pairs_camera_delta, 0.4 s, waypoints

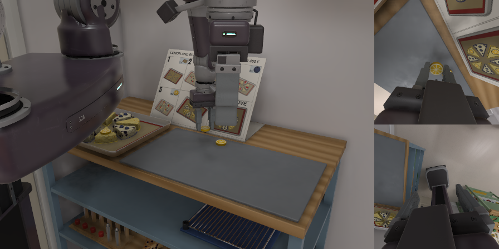R 58 -30 491, 1 93 37, -11 37 -92, 94. L 60 4 1109, 1 93 37, 97 -10 22, 34. Base. Camera 480, -1 -93 -37

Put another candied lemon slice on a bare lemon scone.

R: position x=-1 y=+0 z=+0 rotation rx=+0.1 ry=+0.0 rz=-0.1 | L: position x=-125 y=-33 z=+54 rotation rx=+0.2 ry=+4.2 rz=+1.4 grip=-3 | base forward=+0 left=+0 turn_left=+0.0
